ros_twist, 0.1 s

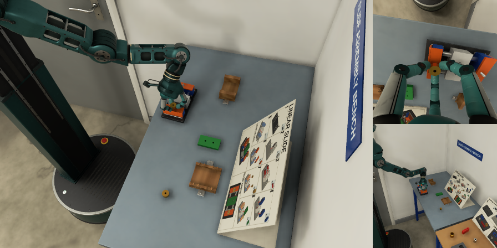R 490 225 71, 0 0 -100, 18 98 0, 22, tips 0 -19 152, 16 10 151, -16 9 152. Base. Camera 972 -387 1128, -31 44 -84, 87 49 -6

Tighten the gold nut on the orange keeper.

twist: {linear: {x: 0.003, y: 0.003, z: -0.003}, angular: {x: 0.00, y: 0.01, z: 1.85}}
gripper: {position: 0.023}
thumb: {thumb_x: 0.000, thumb_y: 0.000, thumb_z: 0.000}
index: {index_x: 0.000, index_y: 0.000, index_z: 0.000}
middle: {middle_x: 0.000, middle_y: 0.000, middle_z: 0.000}
cmd_vel: {linear: {x: 0.000, y: 0.000}, angular: {z: 0.00}}
